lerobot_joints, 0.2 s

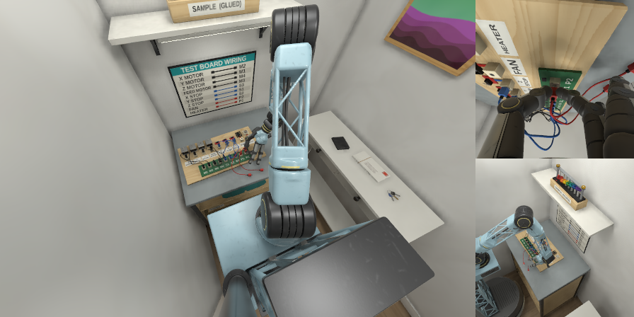R joints 21 46 -10 119 54 49 100, 540 -104 61, 0 58 -81, -100 -4 -3, 5, tips 0 -17 175, 30 107 171, 0 12 176, -30 95 177. Torso joints 613. Base. Camera 4 177 900, 50 -20 -84, -37 -93 0
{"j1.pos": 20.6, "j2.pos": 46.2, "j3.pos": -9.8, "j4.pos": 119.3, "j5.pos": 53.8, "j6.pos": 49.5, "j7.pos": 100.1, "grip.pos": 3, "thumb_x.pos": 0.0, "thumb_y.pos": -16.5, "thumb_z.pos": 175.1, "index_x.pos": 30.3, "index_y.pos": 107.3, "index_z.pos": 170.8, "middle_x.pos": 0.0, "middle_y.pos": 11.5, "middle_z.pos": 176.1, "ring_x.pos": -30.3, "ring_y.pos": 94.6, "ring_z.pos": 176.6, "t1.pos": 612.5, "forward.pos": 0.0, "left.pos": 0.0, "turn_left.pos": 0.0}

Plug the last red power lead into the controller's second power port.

{"j1.pos": 20.7, "j2.pos": 46.2, "j3.pos": -9.8, "j4.pos": 119.4, "j5.pos": 54.0, "j6.pos": 49.4, "j7.pos": 100.0, "grip.pos": 0, "thumb_x.pos": 0.0, "thumb_y.pos": -2.5, "thumb_z.pos": 169.1, "index_x.pos": 30.3, "index_y.pos": 107.2, "index_z.pos": 170.5, "middle_x.pos": 0.0, "middle_y.pos": -9.5, "middle_z.pos": 166.2, "ring_x.pos": -30.3, "ring_y.pos": 93.6, "ring_z.pos": 176.6, "t1.pos": 612.5, "forward.pos": 0.2, "left.pos": -0.1, "turn_left.pos": 0.0}
